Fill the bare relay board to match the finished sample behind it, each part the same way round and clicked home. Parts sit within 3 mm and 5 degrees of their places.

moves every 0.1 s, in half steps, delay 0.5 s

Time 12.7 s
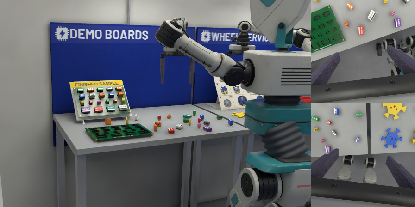C513 R614567716500600500597500522128e687512704 L526568662500600500597500523128e512509589

hold
B500500502
B500500506
B500500512
B500500518
B500500524
B500500530
R498500499 L499500497 B500500535
B500500541
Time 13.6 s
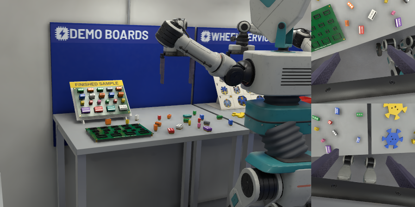C513 R612567716500600500597500524128e685512705 L525568660500600500597500525128e512509586

B500500546
B500500551
B500500555
B500500560
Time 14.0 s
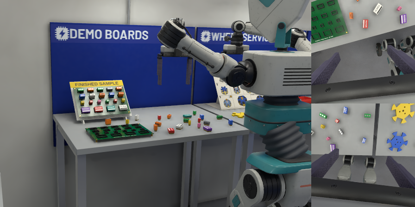C513 R601567712500600500594500534128e676512709 L520568648500600500594500535128e515510575

B500500564
B500500568
R498500499 B500500571
L501500498 B500500574
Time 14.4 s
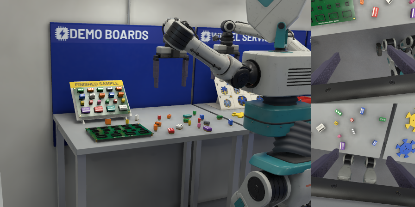C513 R587567706500600500588500547128e661512713 L516568631500600500588500547128e521510556

B500500577
B500500580
B500500582
B500500583
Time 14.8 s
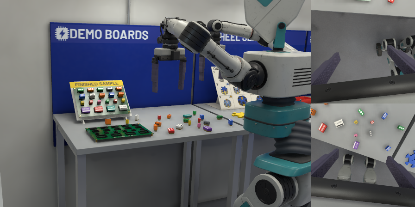C513 R568567693500600500577500564128e639512715 L514568605500600500577500564128e535510533

B500500583
B500500584
B500500584
B500500584
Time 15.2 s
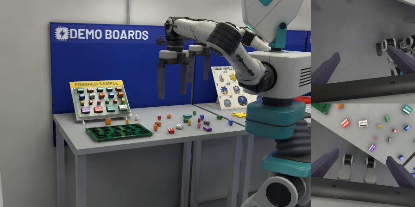C513 R549567673500600500559500581128e613512712 L519568575500600500559500581128e556510510

B500500584
B500500583
B500500581
B500500578
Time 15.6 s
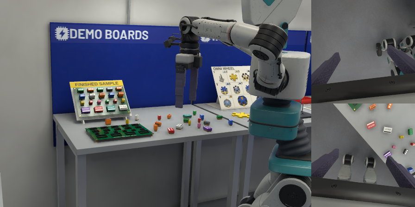C513 R536567648500600500537500593128e587512702 L532568546500600500536500593128e584510492

B500500576
B500500574
B500500571
B500500567
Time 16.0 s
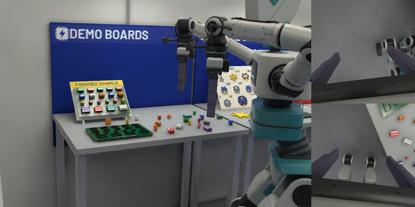C513 R529567621500600500512500599128e566512686 L551568520500600500511500599128e615510482

B500500563
B500500559
B500500555
B500500550
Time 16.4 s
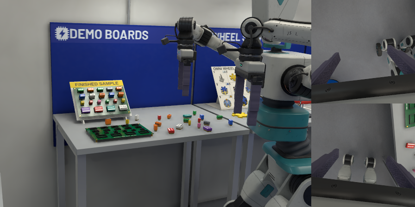C513 R530567593500600500487500599128e550512667 L576568501500600500486500599128e645510480

R499500502 L498500499 B500500545
B500500539
B500500534
L499500502 B500500528
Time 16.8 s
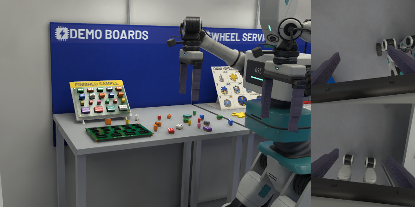C513 R534567574500600500469500595128e541512650 L596568492500600500469500595128e668510483

B500500523
B500500517
R499500502 L498500499 B500500511
hold
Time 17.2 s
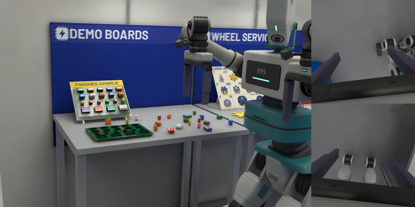C513 R539567562500600500458500591128e537512638 L610568488500600500458500591128e683510488

B504500501
B511500500
B521500500
B530500500
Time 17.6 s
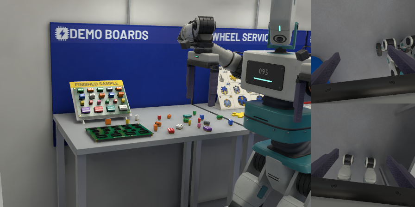C513 R541567558500600500454500589128e535512632 L615568486500600500454500589128e690510490

B539500500
B546500501
B553500501
B558500500
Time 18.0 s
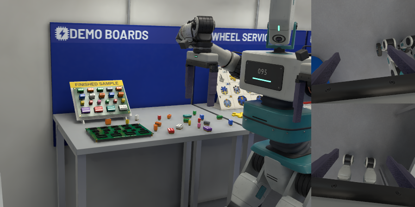C513 R537567556500600500454500589128e531512630 L611568484500600500454500589128e686509488

B563500500
B566500501
L500500500 B568500501
B568500500
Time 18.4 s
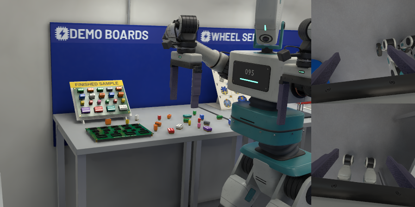C513 R520567547500600500454500589128e513512621 L594568475500600500454500589128e668509479

B567500500
B565500500
B562500501
B557500501
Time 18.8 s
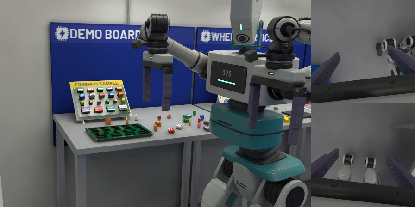C513 R494567533500600500454500589128e488512608 L568568462500600500454500589128e643509466

B551500500
B544500500
B537500500
B529500500
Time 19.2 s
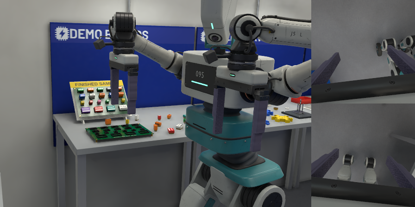C513 R468567520500600500454500589128e462512594 L543568449500600500454500589128e617509453

B520500500
B510500500
B503500498
B499500492
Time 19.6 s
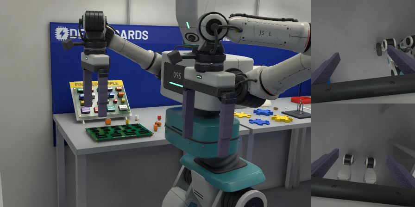C513 R451568511500600500454500589128e444512585 L525568439500600500454500589128e600509444

B499500483
B500500473
R499500502 L497500501 B501500464
R499500502 L497500501 B501500456
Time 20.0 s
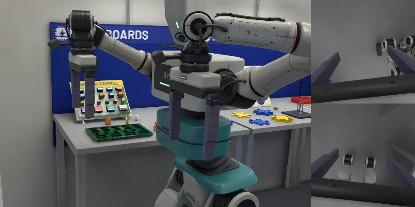C513 R446567508500600500454500589128e439512582 L520568437500600500454500589128e594509441

B501500448
B500500441
R499500502 B500500436
L499500502 B500500431
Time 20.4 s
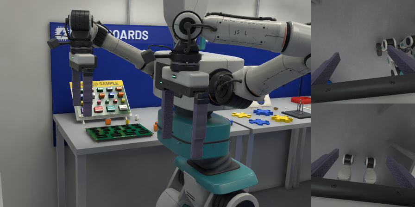C513 R442567516500600500461500592128e442512591 L511568439500600500461500592128e585509438

L497500501 B500500426
B500500422
B500500421
B500500420
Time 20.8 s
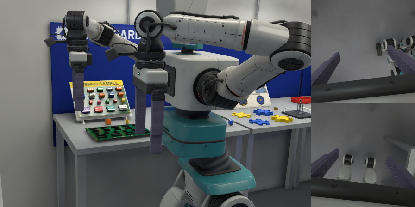C513 R436567535500600500478500598128e448512608 L490568447500600500477500597128e563509432

B500500420
B500500421
B500500423
B500500426
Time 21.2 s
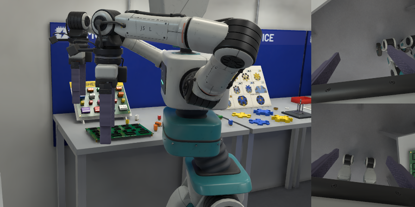C513 R433567561500600500501500600128e462512629 L465568463500600500501500600128e533509431

B500500431
B500500437
B500500443
L501500498 B500500449
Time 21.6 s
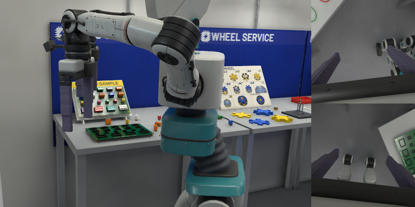C513 R437567587500600500525500597128e481512647 L444568485500600500525500597128e502509438

B500500457
B500500465
R498500499 B500500474
L501500498 B500500483
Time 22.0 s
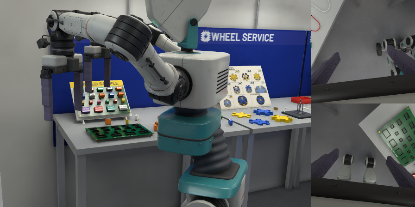C513 R445567610500600500545500589128e500512657 L430568508500600500545500589128e479509448

R499500497 B500500493
hold
hold
hold
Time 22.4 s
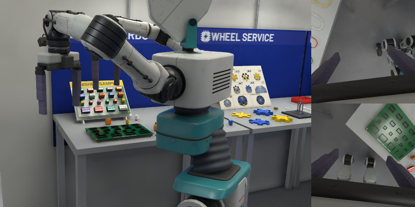C513 R450567619500600500554500584128e511512661 L426568519500600500554500584128e467509456

L500500500
hold
hold
R509502510500502500460
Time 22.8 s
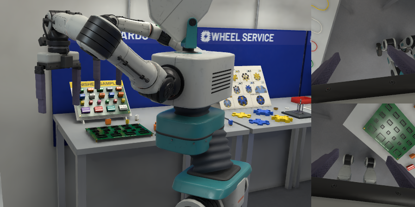C513 R451567619500600500555500584128e512512661 L425568520500600500554500584128e466509457

R518502524500504500460
R533506543500506500460
R548510557500508500500
R564516572501512498460
R576522581501514498460e582512566
R583528584499514497469e594518567
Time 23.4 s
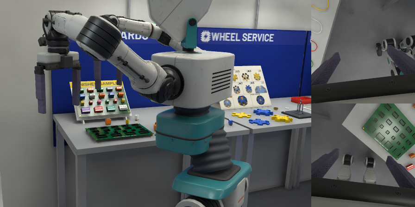C513 R454568623500600500556500583122e514512664 L425568519500600500554500584128e466509457

R588532583499514497500e600528563
R591538580501516498500e604532553
R595544576501516498500e609536545
R599548571501514498500e615544536
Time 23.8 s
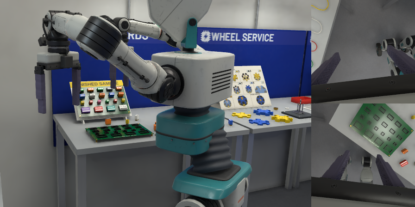C513 R468572639499600500564500577041e528515677 L425568520500600500554500584128e466509457

R602554568501514498500e619548525
R606558565501514498500
R606558558501514498500
R610560554501516498500
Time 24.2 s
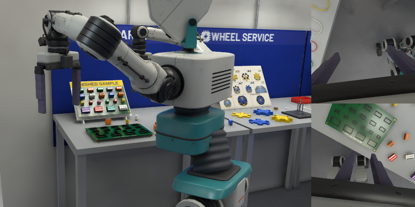C513 R486579654499600500571501570040e552522689 L425568520500600500554500584128e466509457

R612560550501516498500
R614560544501514498500
R615560540501514498500
R617558535501514498500e615556418
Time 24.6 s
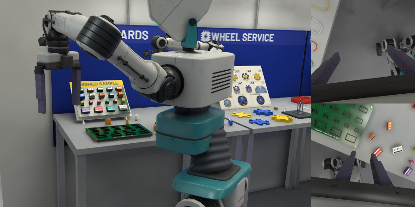C513 R509592668499600500578501562040e580534692 L425568520500600500554500584128e466509457

R617554530501514498500e607552406
R613550525501516498500e590546400
R608544521501516496500
R590536516501512498500
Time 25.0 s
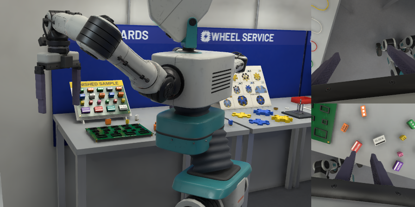C513 R534605678499600500585501553040e609547681 L425568520500600500554500584128e466509457

R573530511501508498500
R548522508501506498500
R529514503501504498500
R512506502
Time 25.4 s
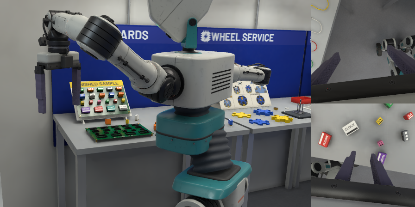C513 R558616683499600500590501543040e630557659 L425568520500600500554500584128e466509457

hold
R500500500
hold
R500502500
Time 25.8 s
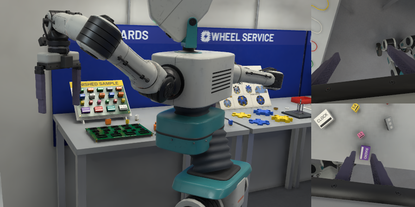C513 R571622685500600500592500539040e636558648 L425568520500600500554500584128e466509457

R497520501e500508500
R497540501
R499538502
R500526500
hold
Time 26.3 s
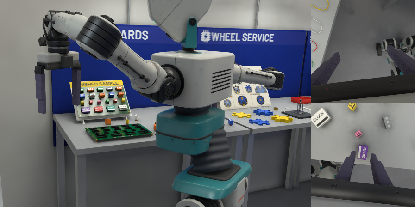C513 R571622685500600500592500539040e636558648 L425568520500600500554500584128e466509457

R500504500
hold
hold
R500500500500500500460
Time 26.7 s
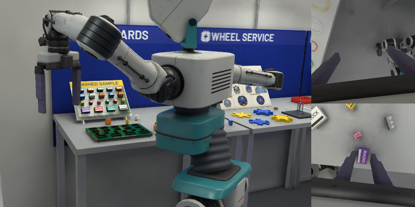C513 R570629685500600500592500539040e636559648 L425568520500600500554500584128e466509457

hold
hold
hold
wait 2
R500496500
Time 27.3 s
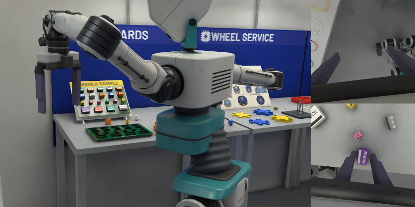C513 R570630685500600500592500539040e636559648 L425568520500600500554500584128e466509457

R500478500
R498460499e500504500
R486452497500496500500e493506512
R472454495500490500500
R449460493500482500500
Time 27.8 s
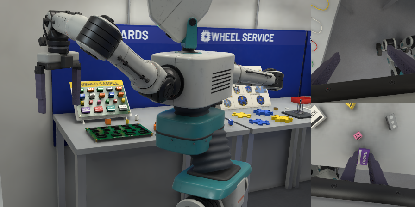C513 R570630685500600500592500539027e636559648 L425568520500600500554500584128e466509457

R428470487498476499500
R406480483498468499500
R393490478500464500500
R386496473499462502500
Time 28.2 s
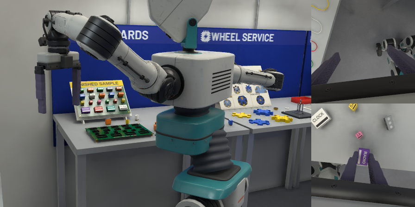C513 R568621684500600501591500541027e635559651 L425568520500600500554500584128e466509457

R385500470499460502500
R383500470499460502500
R384500468499462502500
R385500466499462504500e374460548
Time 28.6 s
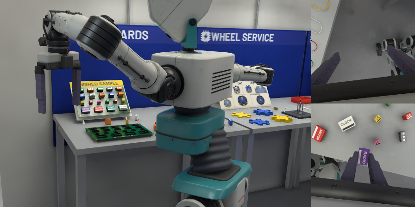C513 R548615681501600500579499562027e621553671 L425568520500600500554500584128e466509457

R384500461499460504500
R385500460499460502500
R386502456499460502500
R386500456499460504500
